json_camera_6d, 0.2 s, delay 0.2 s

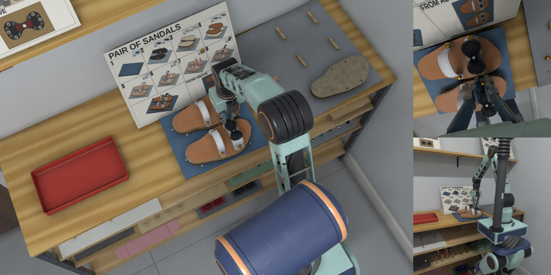R 67 -66 1494, 5 40 92, 91 -39 12, 12. Base. Camera 1428, -5 -39 -92
{"arm": {"position": [0.067, -0.066, 1.494], "rotation": [-0.409, -0.830, 0.379, 0.911, -0.393, 0.123], "gripper": 0.012}, "base": [0.000, 0.000, 0.000]}

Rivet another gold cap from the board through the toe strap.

{"arm": {"position": [0.066, -0.063, 1.497], "rotation": [-0.409, -0.830, 0.379, 0.911, -0.393, 0.123], "gripper": 0.007}, "base": [0.000, 0.000, 0.000]}
